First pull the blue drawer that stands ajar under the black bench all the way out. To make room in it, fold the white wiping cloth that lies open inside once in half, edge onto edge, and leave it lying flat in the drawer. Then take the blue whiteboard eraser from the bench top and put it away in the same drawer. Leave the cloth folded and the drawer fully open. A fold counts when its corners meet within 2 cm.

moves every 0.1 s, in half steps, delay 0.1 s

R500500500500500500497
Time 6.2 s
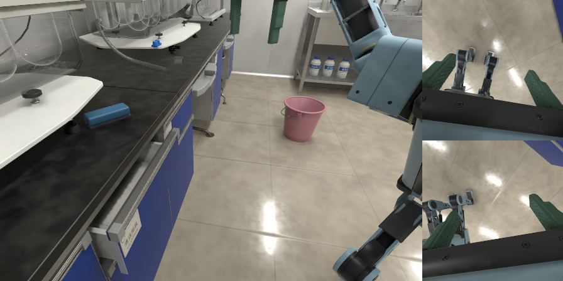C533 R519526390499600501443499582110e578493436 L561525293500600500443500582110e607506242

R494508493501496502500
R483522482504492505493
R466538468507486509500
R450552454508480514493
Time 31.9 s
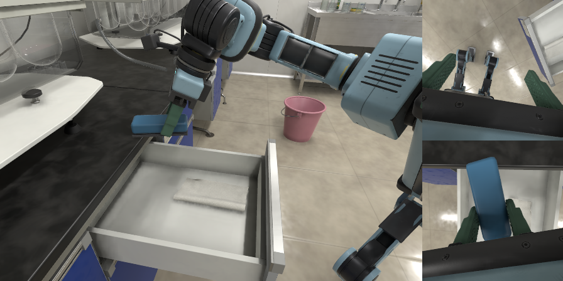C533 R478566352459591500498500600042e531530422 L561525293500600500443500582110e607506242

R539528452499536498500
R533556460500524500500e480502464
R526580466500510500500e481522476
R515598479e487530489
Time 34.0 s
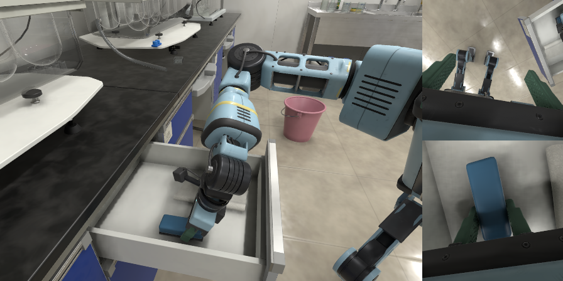C533 R486631342460591507516500599042e521547407 L561525293500600500443500582110e607506242

R500502500
R500506500500500500518
hold
hold
hold
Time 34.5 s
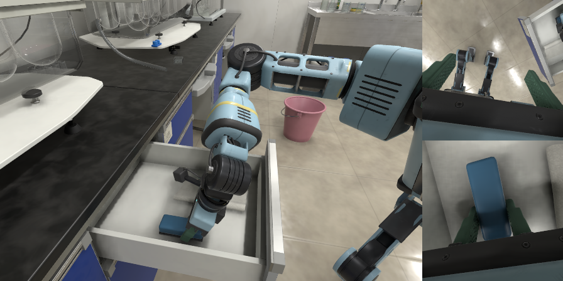C533 R486631342460591506516500599042e521547407 L562525293500600500443500582110e607506242

hold
hold
hold
hold
R500496500
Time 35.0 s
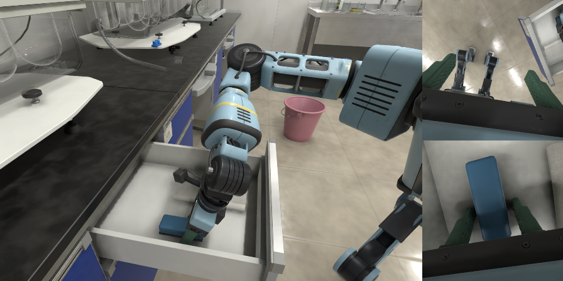C533 R486632342460591507516500599059e521547407 L561525293500600500443500582110e607506242

R500480500
R500460500
R502436499
R502420499
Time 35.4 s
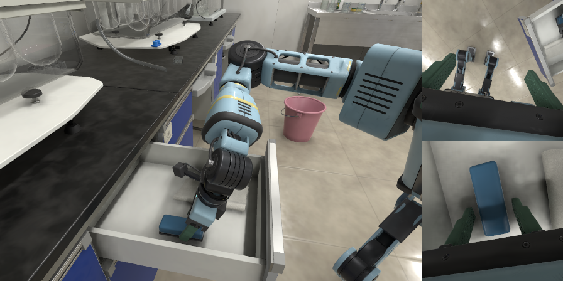C533 R486623342460591507516500599060e522544409 L561525293500600500443500582110e607506242

R506410498e510476522
R508406500
R510404499
R510404497
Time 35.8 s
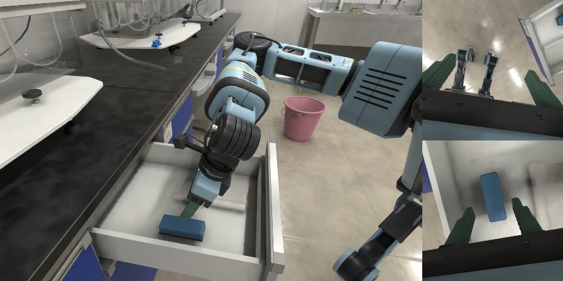C533 R488603342460591506516500599060e524538413 L561525293500600500443500582110e607507242

R512410499
R510418499
R508438500
R506458498
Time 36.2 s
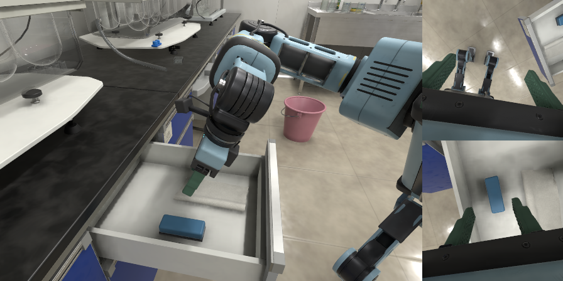C533 R490586341459591507516500599060e526532414 L561525293500600500443500582110e607507242

R502478499
hold
hold
hold
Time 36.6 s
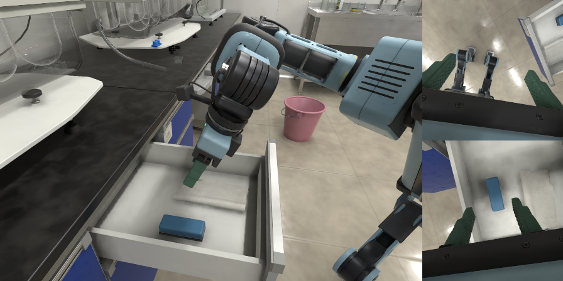C533 R490583341459591507517500599060e526531414 L561525293500600500443500582110e607507242

hold
hold
hold
hold
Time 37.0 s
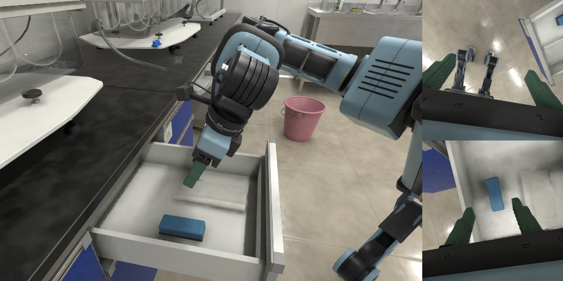C533 R490583341459591507517500599060e526531414 L561525293500600500443500582110e607507242

hold
hold
hold
hold
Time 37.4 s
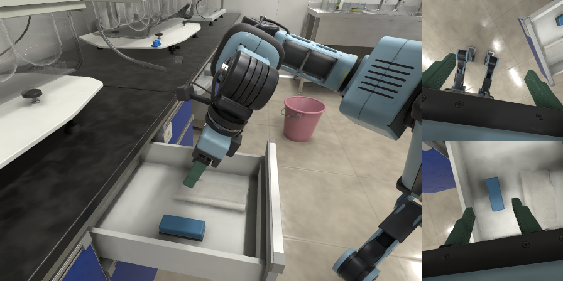C533 R490583341459591507517500599060e526531414 L561525293500600500443500582110e607507242

done
